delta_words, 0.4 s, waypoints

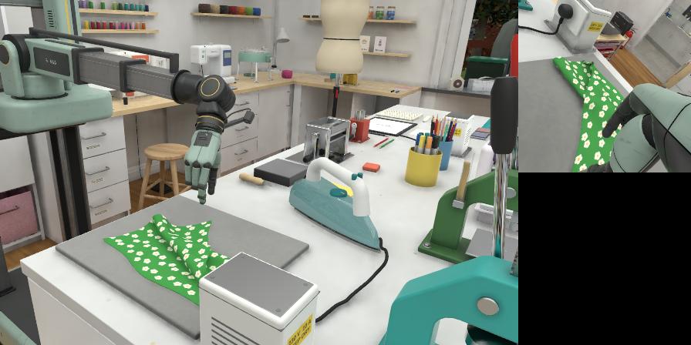R -104 362 818, -1 100 -2, -22 -2 -97, 23, tips 15 20 124, 15 74 125, 7 44 75, -10 40 66. Camera 450, 1 35 94, 100 -3 0

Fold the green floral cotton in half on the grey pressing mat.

R left 3 down 61 near 23 tipaway 0 open 1t500500500i500500500r500500500
